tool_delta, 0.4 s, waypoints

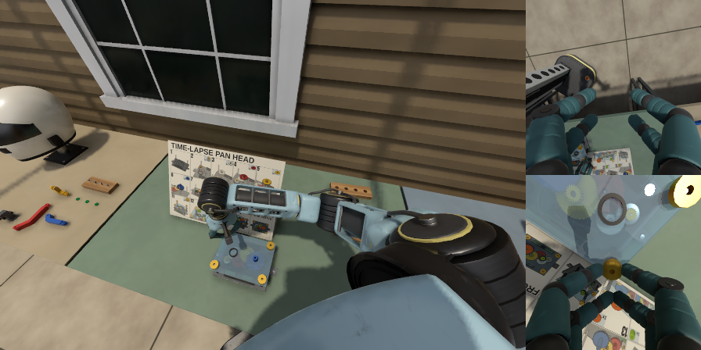R -125 587 288, -4 99 10, -91 0 -41, 17, tips 19 -18 130, 19 16 131, -19 6 127, -19 -6 127. L -500 304 -154, 0 100 0, -91 0 42, 40, tips 19 28 131, 19 -28 131, -19 -28 131, -19 27 131. Base. Head -30 48. Camera 676, 0 74 67, 100 0 0

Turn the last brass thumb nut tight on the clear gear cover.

R501510500492500441502t500498500i500503500m500502500r500498500 L500500500500500500501t500500500i500500500m500500500r500501500 B500500500
